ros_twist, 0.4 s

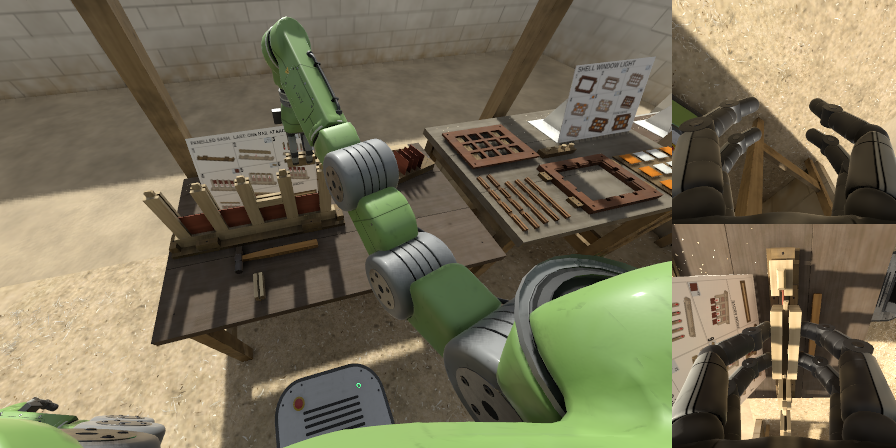R 667 -57 1049, 0 1 -100, -100 -1 0, 21, tips 19 -16 146, 18 21 146, -18 19 146, -18 -18 145. L 243 691 674, 5 14 -99, 70 70 13, 50, tips 18 33 147, 18 -33 146, -18 -33 146, -18 33 147. Base. Head -14 53. Camera 106 -17 1462, 59 -15 -80, -24 -97 0

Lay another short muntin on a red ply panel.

right_twist: {linear: {x: 0.001, y: -0.005, z: -0.006}, angular: {x: 0.00, y: -0.01, z: -0.02}}
right_gripper: {position: 0.006}
right_thumb: {thumb_x: 0.000, thumb_y: 0.000, thumb_z: 0.000}
right_index: {index_x: 0.000, index_y: 0.000, index_z: 0.000}
right_middle: {middle_x: 0.000, middle_y: 0.000, middle_z: 0.000}
right_ring: {ring_x: 0.000, ring_y: 0.000, ring_z: 0.000}
left_twist: {linear: {x: 0.000, y: 0.000, z: 0.000}, angular: {x: 0.00, y: 0.00, z: 0.00}}
left_gripper: {position: 0.050}
left_thumb: {thumb_x: 0.000, thumb_y: 0.000, thumb_z: 0.000}
left_index: {index_x: 0.000, index_y: 0.000, index_z: 0.000}
left_middle: {middle_x: 0.000, middle_y: 0.000, middle_z: 0.000}
left_ring: {ring_x: 0.000, ring_y: 0.000, ring_z: 0.000}
cmd_vel: {linear: {x: 0.000, y: 0.000}, angular: {z: 0.000}}
head: {pan: 0.00, tilt: 0.00}
